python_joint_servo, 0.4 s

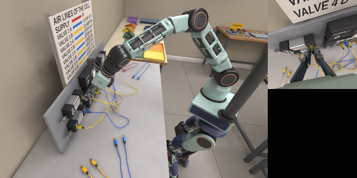R joints -37 42 28 79 -50 39 52, 494 560 201, 46 32 -83, 57 -82 0, 13. Torso joints 389. Base. Camera 2 850 692, 46 -63 -62, -76 -64 8
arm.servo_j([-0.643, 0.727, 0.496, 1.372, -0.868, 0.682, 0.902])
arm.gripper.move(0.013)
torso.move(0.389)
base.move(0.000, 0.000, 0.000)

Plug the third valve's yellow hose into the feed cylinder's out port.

arm.servo_j([-0.650, 0.720, 0.483, 1.384, -0.879, 0.672, 0.927])
arm.gripper.move(0.025)
